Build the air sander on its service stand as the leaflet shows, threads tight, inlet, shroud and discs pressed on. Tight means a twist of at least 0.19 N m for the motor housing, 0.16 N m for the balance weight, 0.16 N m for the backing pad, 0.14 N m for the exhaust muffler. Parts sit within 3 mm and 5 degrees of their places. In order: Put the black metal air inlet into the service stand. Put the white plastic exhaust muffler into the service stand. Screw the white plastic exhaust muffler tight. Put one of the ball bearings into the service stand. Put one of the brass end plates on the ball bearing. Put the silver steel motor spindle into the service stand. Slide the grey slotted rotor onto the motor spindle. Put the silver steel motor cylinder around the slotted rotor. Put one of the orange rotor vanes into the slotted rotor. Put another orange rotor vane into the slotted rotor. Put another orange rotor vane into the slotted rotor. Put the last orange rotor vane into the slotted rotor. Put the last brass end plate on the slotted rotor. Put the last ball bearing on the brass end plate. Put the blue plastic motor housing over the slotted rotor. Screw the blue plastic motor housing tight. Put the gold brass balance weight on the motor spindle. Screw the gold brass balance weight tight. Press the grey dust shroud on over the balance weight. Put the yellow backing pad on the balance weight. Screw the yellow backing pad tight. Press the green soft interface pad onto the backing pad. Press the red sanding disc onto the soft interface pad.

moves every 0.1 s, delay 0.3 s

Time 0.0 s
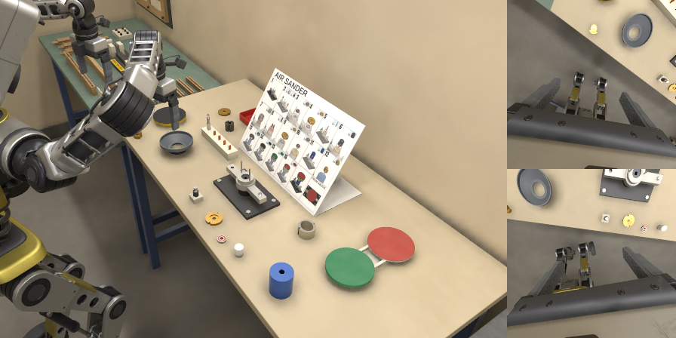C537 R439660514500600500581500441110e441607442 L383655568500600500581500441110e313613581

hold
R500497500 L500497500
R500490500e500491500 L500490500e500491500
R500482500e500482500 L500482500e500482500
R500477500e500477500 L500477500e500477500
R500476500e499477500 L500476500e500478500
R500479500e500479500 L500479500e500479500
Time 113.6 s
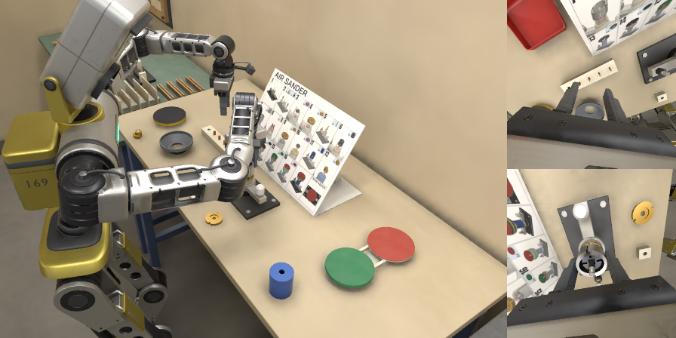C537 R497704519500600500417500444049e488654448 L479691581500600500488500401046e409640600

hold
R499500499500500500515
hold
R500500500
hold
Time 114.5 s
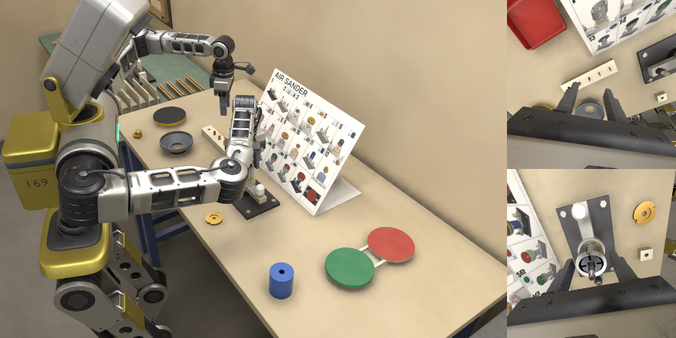C537 R496705519500600500417500444064e488655447 L479691581500600500488500401046e409640600

R500469500 L502510494500490500500
R500465499500499500500 L502513492500486500500
R503472495500494500500 L503516489500484500500
R506483489500489500500 L504518488500483500500
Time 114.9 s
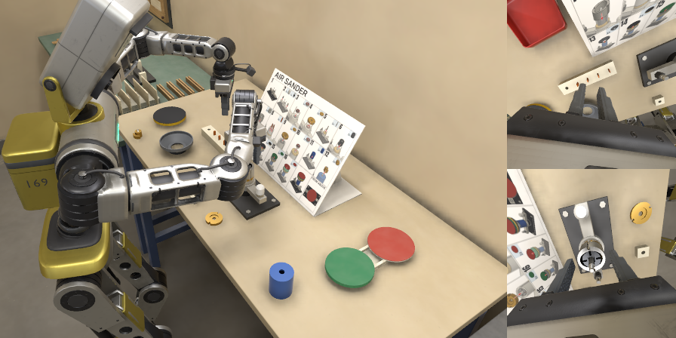C537 R496700519500600500417500444064e488654448 L479692580500600500494500400022e410640600

R514491475500486500500e509494476 L505518488500482500500
R520495462500484500500e512496464 L504517488500481500500
R525498455500485500500e511500458 L504517488500482500500
R526501453500486501500e508503457 L504518489500483500500
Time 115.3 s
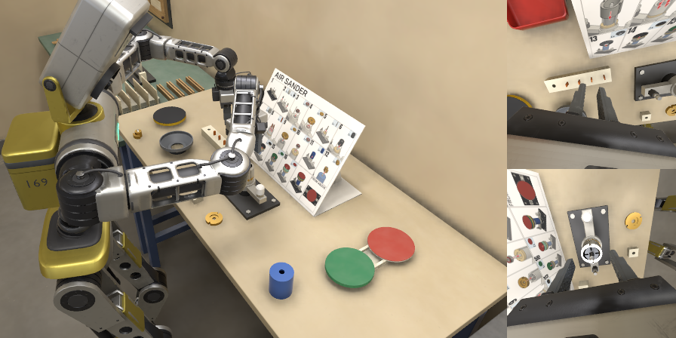C537 R498689515500600500424500435064e489648446 L481700576500600500519500402022e412642599

R525502453499485501500e505502457 L504515490500484500500
R525502453499484500500e503501461 L503512491500487500500
R525502453500483500500e501501462 L501509495500491500500
R525502453500483500500e498500461 L501505497500494499500
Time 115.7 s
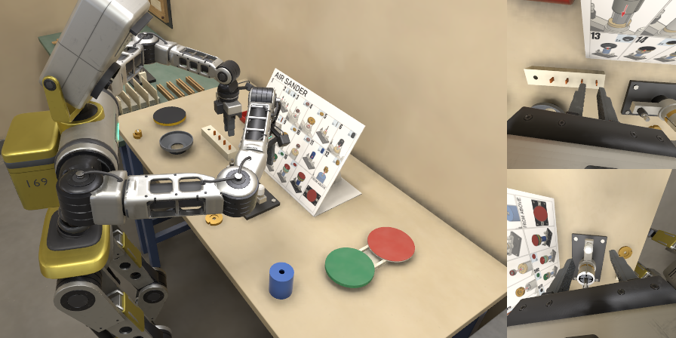C537 R510689493500600500443500418064e494648424 L483708570500600500546500411022e417645598

R525502453500483500500
R525502454500483500500
R524503457499484500500
R521502462499486500500
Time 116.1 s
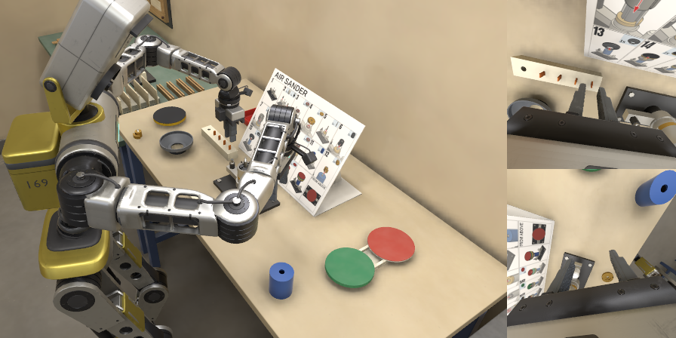C537 R520689475500600500462500407064e494648411 L483710568500600500555500416022e418646598

R515501472500490500500 L500500500
R510501482500493500500
R505500491
hold
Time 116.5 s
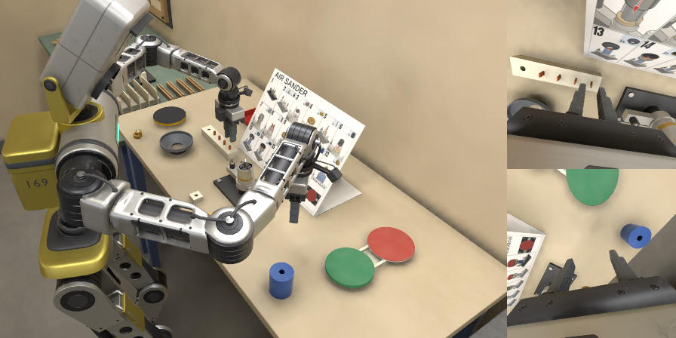C537 R529690458500600500483500401064e492648399 L483710568500600500555500416022e418646598

hold
hold
L501509500500500501500
L501517500
L500520500
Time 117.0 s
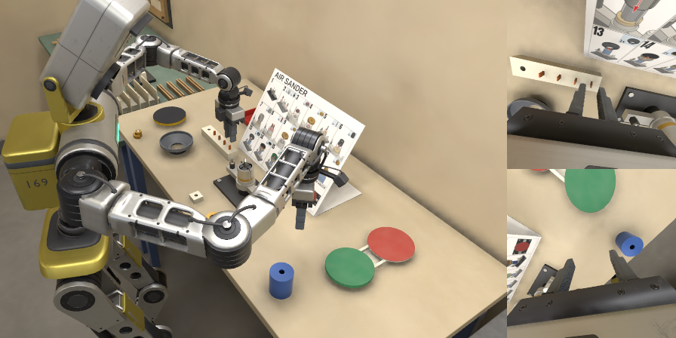C537 R531690455500600500488500401064e491648396 L483710568500600500555500416022e418646598

L500516500
L500509500
L501503500
hold
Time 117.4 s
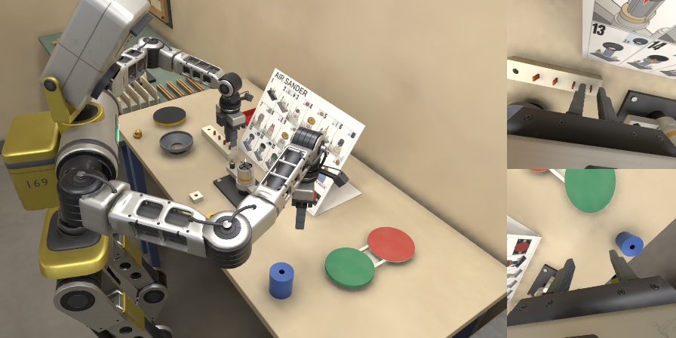C537 R531690455500600500488500401064e491648396 L483716568499600500555500416022e419648597

hold
L500500500500500500478
hold
hold
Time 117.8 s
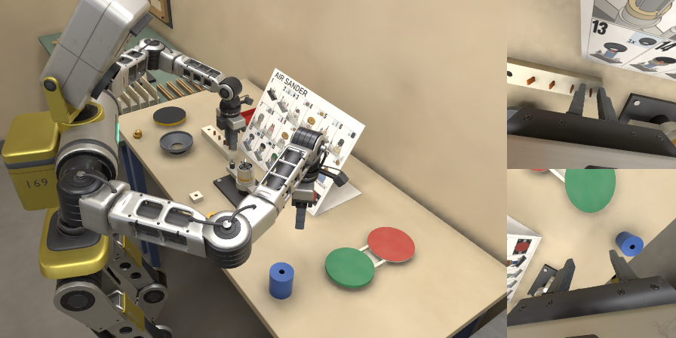C537 R531690455500600500488500401064e491648396 L484719568499600500555500416022e419649597

hold
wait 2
L500491499
L501481497
L505475487e507491498
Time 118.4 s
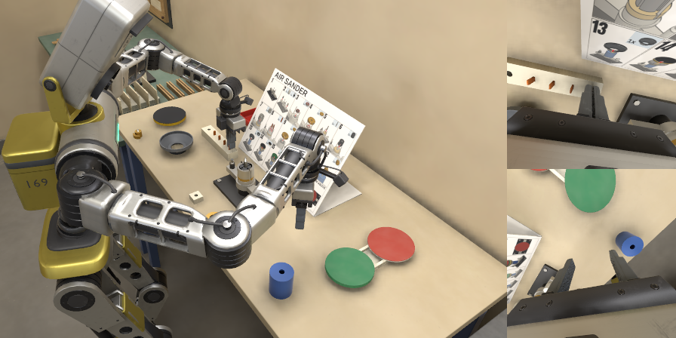C537 R531690455500600500488500401064e491648396 L484719568499600500555500416002e419649597

L510474474e517490494
L514475465e526489490
L517477460
L517478458
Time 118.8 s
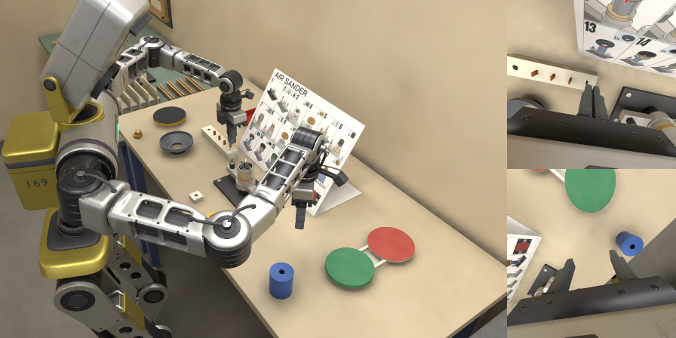C537 R531690455500600500488500401064e491648396 L485710564500600500555500416002e420646597

L517478457
L518479456
L518480457
L516483459
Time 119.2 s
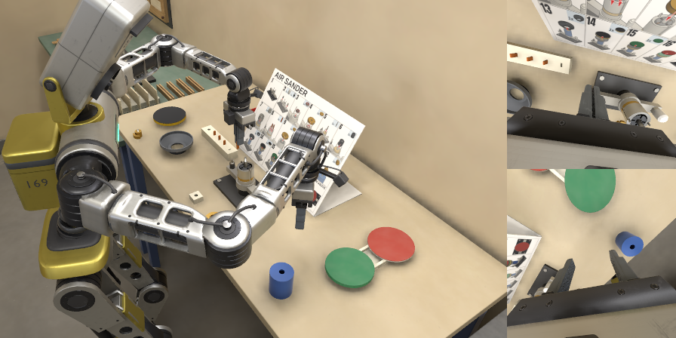C537 R531690455500600500488500401064e491649396 L492700547499600500555501416002e433643591

L515487463e525491475
L511494472
L507500482
L504502491
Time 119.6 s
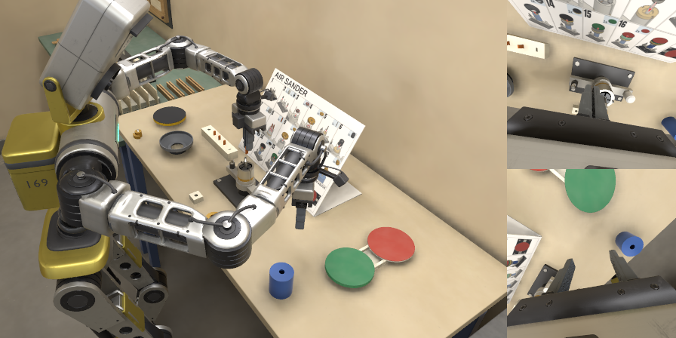C537 R531690455500600500488500401064e491648396 L499692529499600500555501416002e447639581

hold
hold
hold
hold
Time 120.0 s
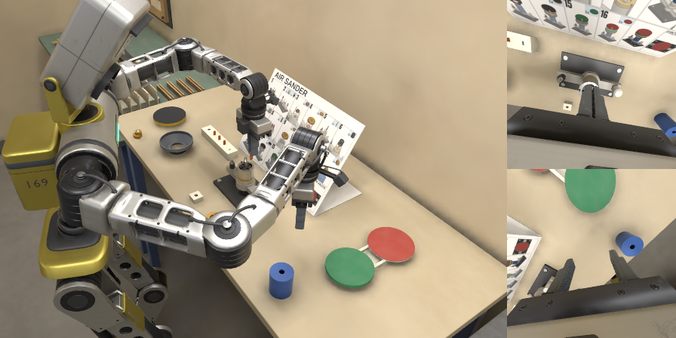C537 R531690455500600500488500401064e491648396 L502692522499600500555500416002e452638574

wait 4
L496505498
L494511497
L495513497
L498512499
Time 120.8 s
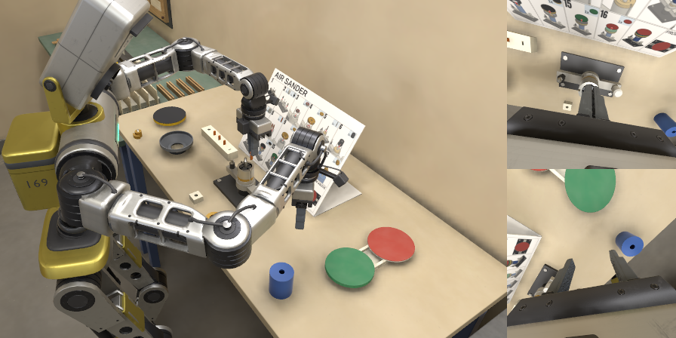C537 R531690455500600500488500401064e491648396 L502692522500600500555500416002e452638574

L500513500
L500514500
L500510500
L500503500500500499500
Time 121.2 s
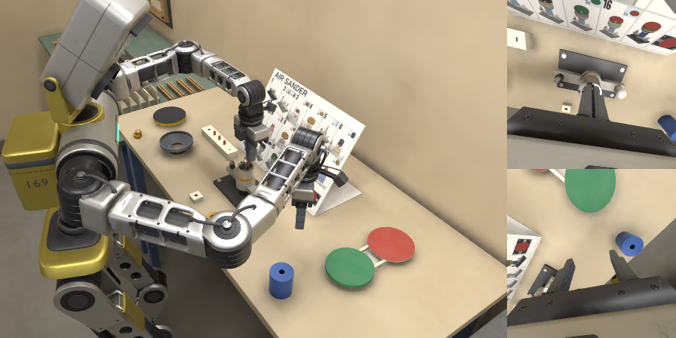C537 R531690455500600500488500401064e491648396 L500697521500600500555500416002e452640575

hold
hold
L500500500499500500511
hold
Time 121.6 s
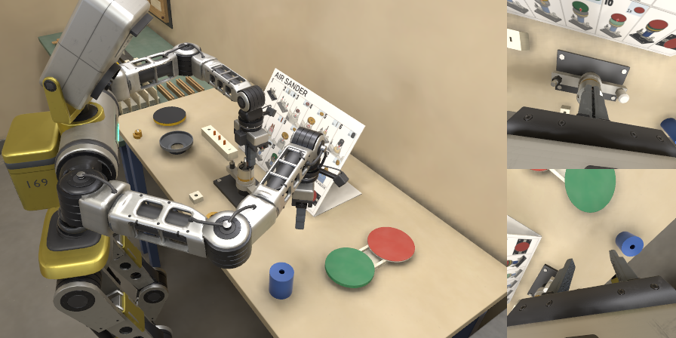C537 R531690455500600500488500401064e491648396 L500701521500600500555500416002e452643575

L500500500
hold
hold
hold
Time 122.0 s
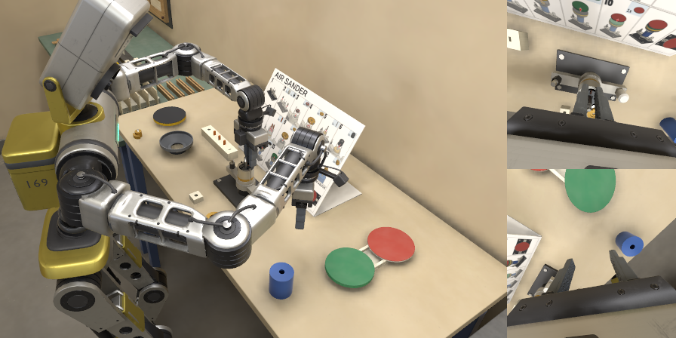C537 R531690455500600500488500401064e491648396 L500701521500600499555499416013e452643575

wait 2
L500490500501500500509
L500480501
L498475504
L495480511
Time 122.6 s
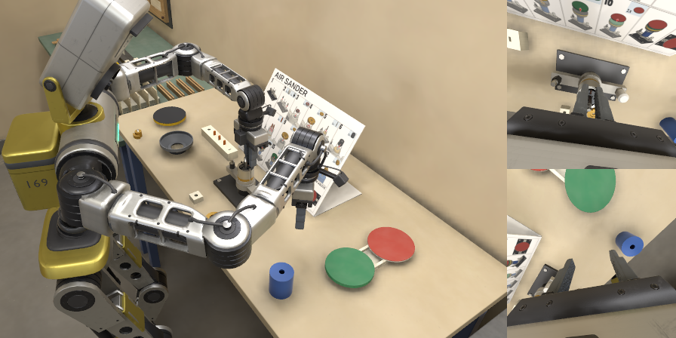C537 R531690455500600500488500401064e491648396 L500699521500600500555500416022e452642575

L491492524e484495517
L486505537e475501525
L482514545e469505528
L481518547e465509528
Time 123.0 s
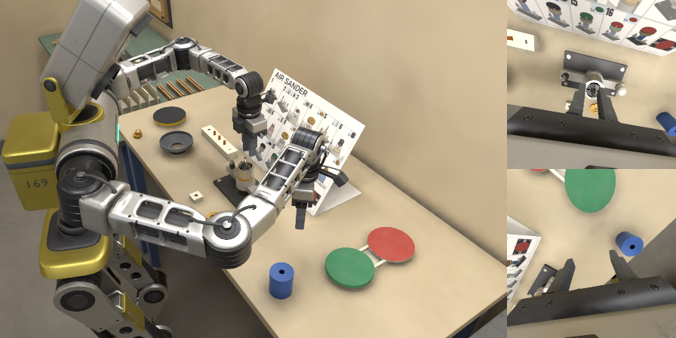C537 R531690455500600500488500401064e491648396 L499691525501600500555500416022e450639577

L481520547e464509525
L481520547e463507522
L481520548
L481519547
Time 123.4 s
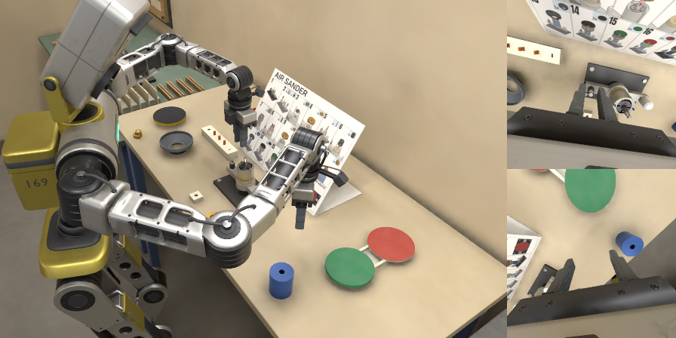C537 R531690455500600500488500401064e491648396 L490698546500600500555500416022e433641591

L483518544
L485516539
L489512530
L493508519
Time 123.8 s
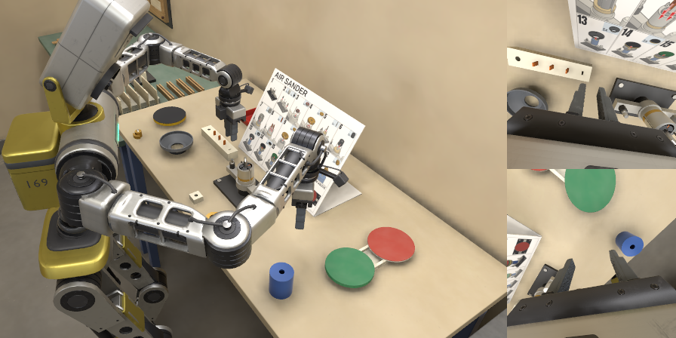C537 R531690455500600500488500401064e491648396 L482707566500600500555500416022e418645598

L497504509
hold
hold
hold
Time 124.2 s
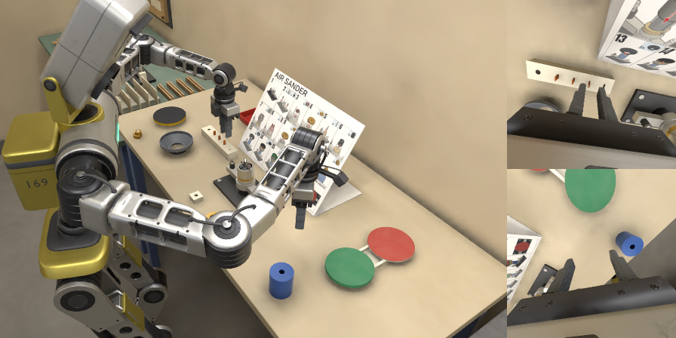C537 R531690455500600500488500401064e491648396 L479710575500600500555500416022e412646599

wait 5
L499508500
L499516500
L499519500
L500517500
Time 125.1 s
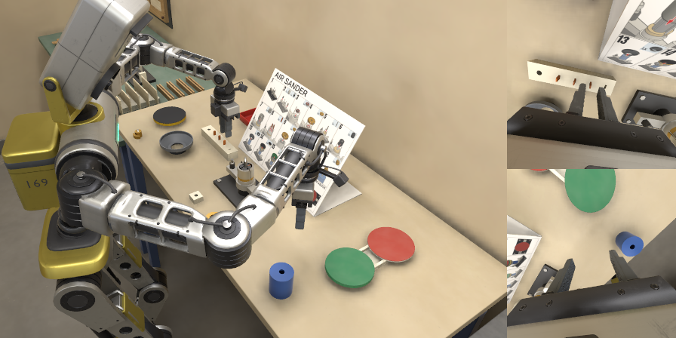C537 R531690455500600500488500401064e491648396 L479711575500600500555500416022e412646600

L500510500
hold
hold
L500500500500500500478
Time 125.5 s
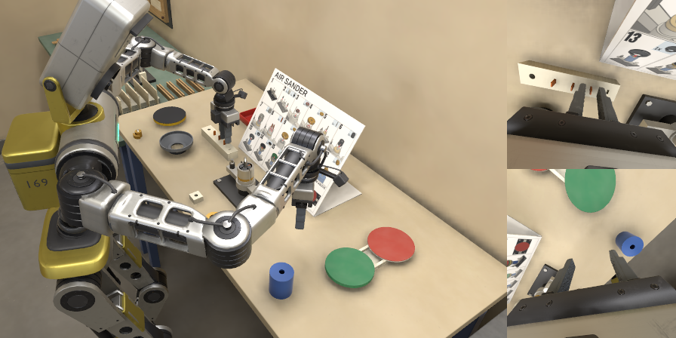C537 R531690455500600500488500401064e491648396 L479718575500600500555500416022e412648599

hold
hold
hold
hold
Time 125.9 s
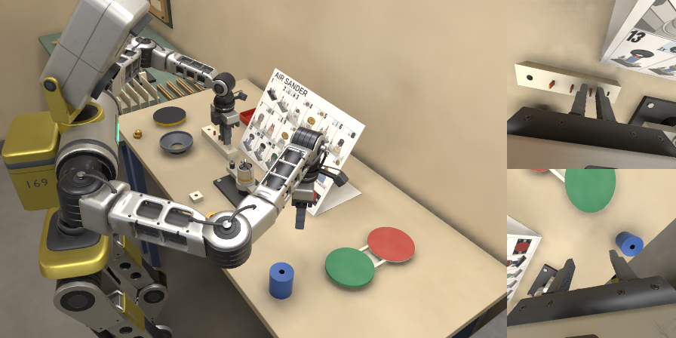C537 R531690455500600500488500401064e491648396 L479718576500600500555500416003e412648599

hold
L500491500500501500500
L500483499500503500500
L501482496500509500500e502492500
L503484491500515500500
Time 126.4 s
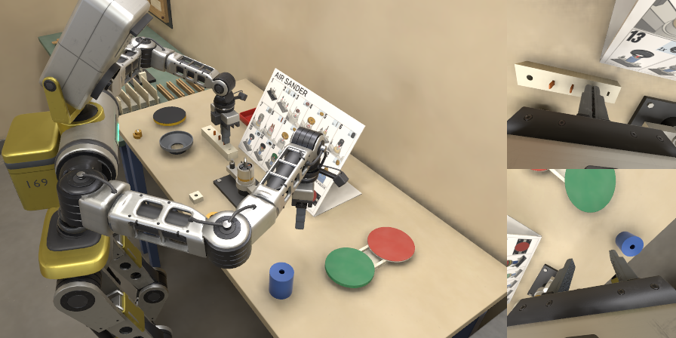C537 R531690455500600500488500401064e491648396 L479718575500600500555500416002e412648599

L507481481500518501500
L510478472500518501500
L513475464500518500500
L514474459500517500500
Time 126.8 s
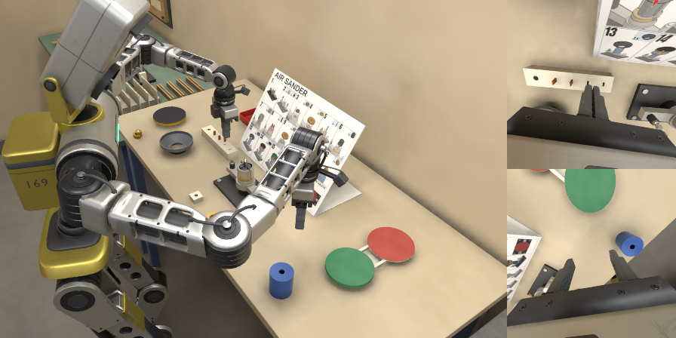C537 R531690455500600500488500401064e491649396 L479710573500600500541500409002e413645599

L513475460500517500500
L512478464500518500500e527488487
L512479466499519500500
L512480466499519500500
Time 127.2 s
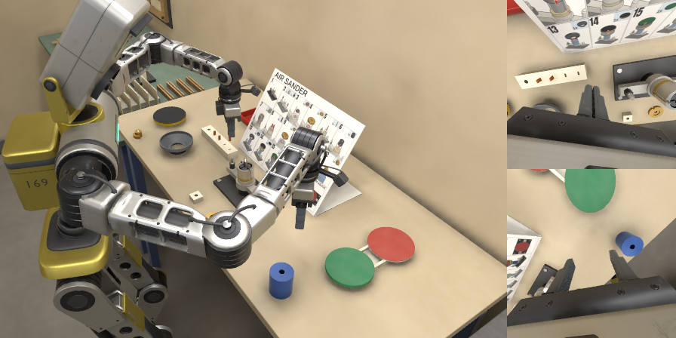C537 R531690455500600500488500401064e491648396 L485700557500600500515501401002e423643596

L512480466500519500500
L511480467500518500500
L511480466500518500500
L512481466500519500500
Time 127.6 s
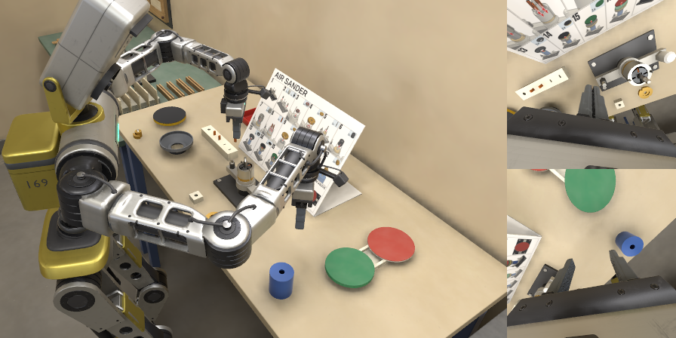C537 R531690455500600500488500401064e491649396 L490691542500600500487500401002e434639590

L512485468500519499500
L510490471499519499500
L508497474499518500500e516496482
L508503478500518500500e514497483
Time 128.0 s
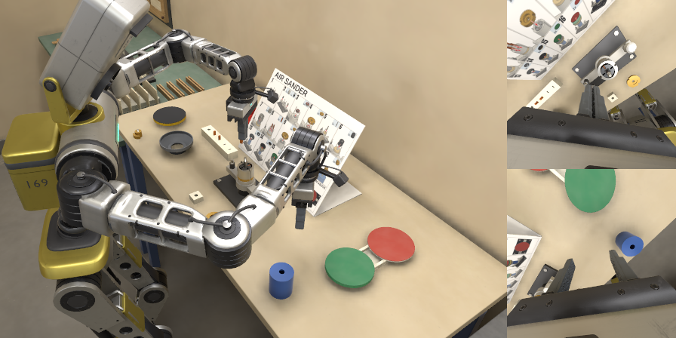C537 R531690455500600500488500401064e491649396 L495682527500600500460500408002e445635581

L507510483500519500500
L505515487500519500500
L503519491500517500500
L501521494500515499500
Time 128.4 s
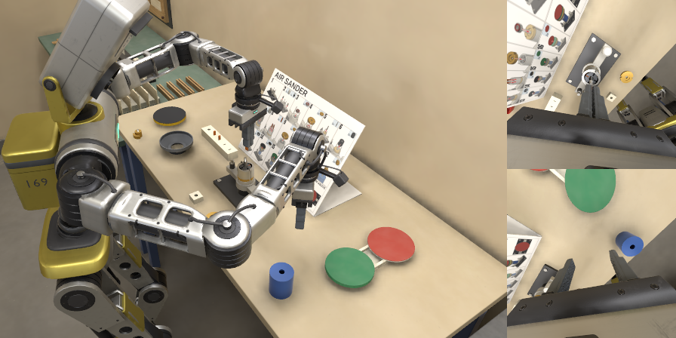C537 R531690455500600500488500401064e491648396 L499682517500600500436500423002e453633573

L501517497500511499500
L500512499500507500500
L500506500
hold
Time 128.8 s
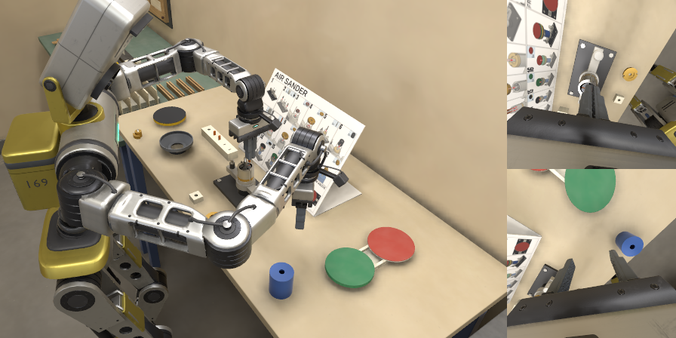C537 R531690455500600500488500401064e491648396 L500690513500600500418500442002e456638570

hold
L500500500
hold
hold
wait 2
